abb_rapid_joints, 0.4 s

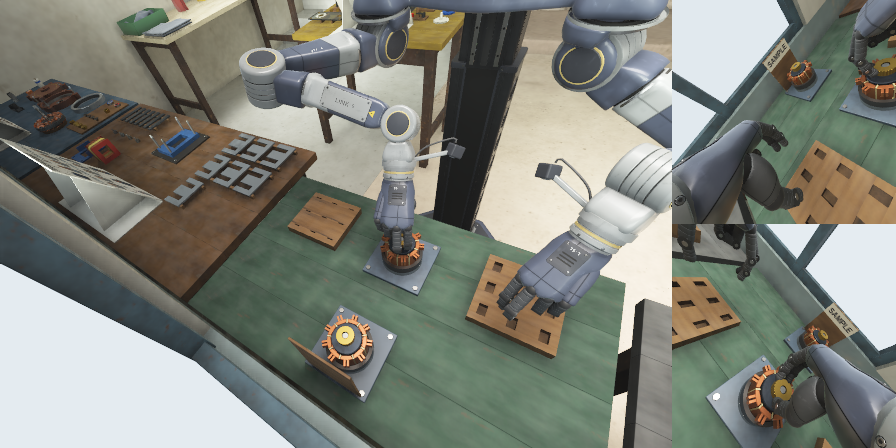R joints 22 94 -103 114 51 -69 85, 423 4 894, 0 0 -100, 94 33 0, 23, tips 14 28 124, 24 64 124, 6 68 125, -10 43 56, -22 42 51. L joints 71 63 -74 112 65 -77 7, 463 243 922, 0 0 -100, -91 43 0, 64, tips 15 -7 124, 23 -86 125, 6 -86 125, -10 -40 66, -21 -39 60. Torso joints 524. Base. Camera 780 165 1441, -46 -45 -77, -53 83 -17
T_ROB_R: MoveAbsJ [22.0,94.2,-102.9,114.4,50.6,-68.9,84.5], vmax, fine, tool0;
T_ROB_R: g_MoveTo 23.3;
T_ROB_R: Set_thumb [13.6,27.8,123.6];
T_ROB_R: Set_index [24.2,64.3,124.5];
T_ROB_R: Set_middle [6.2,67.9,125.0];
T_ROB_R: Set_ring [-10.0,42.7,55.9];
T_ROB_R: Set_little [-22.1,42.2,50.9];
T_ROB_L: MoveAbsJ [71.4,63.3,-74.2,112.4,64.6,-76.6,7.4], vmax, fine, tool0;
T_ROB_L: g_MoveTo 64.0;
T_ROB_L: Set_thumb [15.1,-7.3,124.5];
T_ROB_L: Set_index [23.4,-86.3,125.4];
T_ROB_L: Set_middle [6.1,-86.4,125.1];
T_ROB_L: Set_ring [-9.9,-40.3,65.6];
T_ROB_L: Set_little [-21.3,-38.8,59.7];
Set_torso [524.3];
Set_base [0.0,0.0,0.0];

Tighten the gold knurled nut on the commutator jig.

T_ROB_R: MoveAbsJ [21.2,94.1,-102.6,114.0,50.8,-71.1,86.4], vmax, fine, tool0;
T_ROB_R: g_MoveTo 8.5;
T_ROB_R: Set_thumb [19.0,53.6,114.8];
T_ROB_R: Set_index [22.1,53.7,121.0];
T_ROB_R: Set_middle [5.5,55.4,120.5];
T_ROB_R: Set_ring [-10.0,42.9,55.8];
T_ROB_R: Set_little [-21.8,42.2,50.8];
T_ROB_L: MoveAbsJ [71.3,63.3,-74.2,112.4,64.6,-76.6,7.4], vmax, fine, tool0;
T_ROB_L: g_MoveTo 64.2;
T_ROB_L: Set_thumb [15.0,-7.7,124.5];
T_ROB_L: Set_index [23.4,-86.5,125.4];
T_ROB_L: Set_middle [6.0,-86.6,125.1];
T_ROB_L: Set_ring [-10.0,-40.1,65.2];
T_ROB_L: Set_little [-21.1,-38.8,59.8];
Set_base [0.1,0.0,0.0];
